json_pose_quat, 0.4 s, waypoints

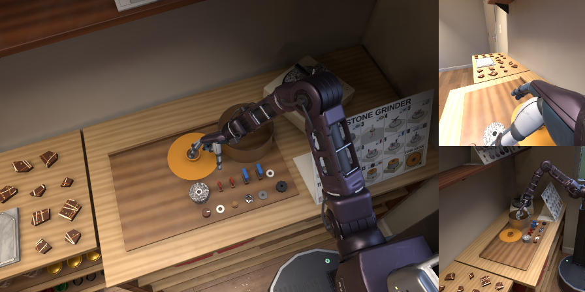R 364 -483 197, 42 49 -77, 76 -65 0, 81, tips 13 -9 104, 20 87 105, 5 88 106, -9 34 55, -18 33 50. Base. Camera 369 -9 1156, -5 -47 -88, -97 24 -7
{"arm": {"position": [0.364, -0.483, 0.197], "rotation": [0.142, -0.855, -0.390, -0.311], "gripper": 0.081, "thumb": [0.013, -0.009, 0.104], "index": [0.020, 0.087, 0.105], "middle": [0.005, 0.088, 0.106], "ring": [-0.009, 0.034, 0.055], "little": [-0.018, 0.033, 0.050]}, "base": [0.000, 0.000, 0.000]}

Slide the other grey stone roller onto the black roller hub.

{"arm": {"position": [0.373, -0.478, 0.078], "index": [0.020, 0.088, 0.105], "little": [-0.018, 0.033, 0.049]}}
